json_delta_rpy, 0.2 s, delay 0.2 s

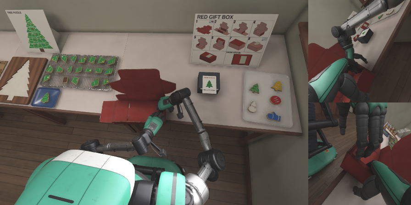R 467 -128 820, 1 -8 -100, -13 99 -8, 31, tips 15 24 124, 21 70 126, 4 70 126, -12 71 121, -28 73 109. L 362 -94 890, 25 9 -96, -88 43 -19, 82, tips 15 1 124, 20 -98 125, 4 -95 125, -12 -95 122, -28 -96 107. Base. Camera 149 -210 1764, 36 16 -92, 13 -98 -12

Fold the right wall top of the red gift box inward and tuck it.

{"right": {"position": {"x": 0.1, "y": -0.1, "z": 2.0}, "grip": 0.36, "middle": {"middle_x": -0.1, "middle_y": 1.1, "middle_z": -0.1}}, "left": {"grip": 0.82}}
